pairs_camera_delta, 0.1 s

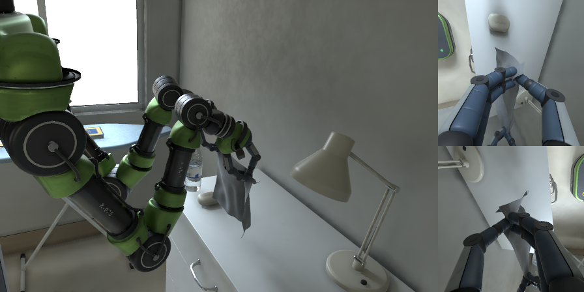R 69 72 908, 28 80 53, -93 37 -7, 0, tips 0 -10 145, 12 4 147, -12 5 146. L -14 1 1060, 28 80 53, 85 -47 25, 0, tips 0 16 144, 12 1 144, -12 2 145. Camera 1633, 8 -92 -39

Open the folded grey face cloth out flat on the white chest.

R: position x=+0 y=+0 z=+0 grip=+1 thumb thumb_x=+0 thumb_y=+8 thumb_z=-3 index index_x=+0 index_y=-7 index_z=-3 middle middle_x=+0 middle_y=-5 middle_z=-2 | L: position x=+0 y=+0 z=+0 thumb thumb_x=+0 thumb_y=-3 thumb_z=-1 index index_x=+0 index_y=+1 index_z=+0 middle middle_x=+0 middle_y=+3 middle_z=-2
